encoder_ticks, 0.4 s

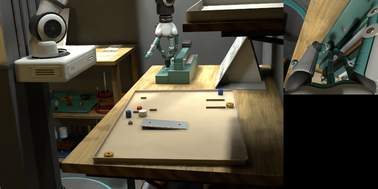R joints -44 27 103 0 50 63, 443 373 93, 0 0 -100, 94 -33 0, 13, tips 0 -13 146, 113 -36 129, 8 12 147, -8 12 147, -112 -36 130. Torso joints 562. Base. Camera 762 -1355 438, -24 93 -29, 97 23 -6
1545,2358,3215,2050,2616,2768,13,0,-13,146,113,-36,129,8,12,147,-8,12,147,-112,-36,130,562,0,0,2048

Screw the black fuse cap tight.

1546,2365,3215,2050,2611,2222,11,0,-14,147,113,-37,129,8,12,147,-8,12,146,-113,-36,129,563,0,0,2048
